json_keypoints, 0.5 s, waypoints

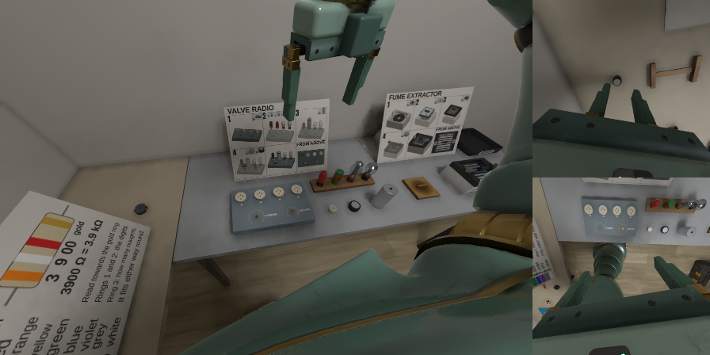R 341 -230 462, 0 0 -100, 0 -100 0, 110. L 133 640 70, 0 -2 -100, -61 -79 1, 38. Base. Camera 123 -31 609, 58 -26 -77, -41 -91 0
{"right": {"points": [341.7, -229.7, 582.4, 341.3, -164.7, 462.4, 341.4, -294.7, 462.5]}, "left": {"points": [132.8, 641.4, 189.8, 114.8, 616.6, 70.2, 150.3, 662.6, 69.4]}, "base": [0.0, 0.0, 0.000]}

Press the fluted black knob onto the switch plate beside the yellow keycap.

{"right": {"points": [341.6, -229.8, 582.4, 341.1, -164.9, 462.4, 341.3, -294.9, 462.5]}, "left": {"points": [137.9, 645.5, 178.1, 120.4, 621.7, 58.2, 155.6, 667.9, 58.0]}, "base": [0.1, 0.0, 0.000]}
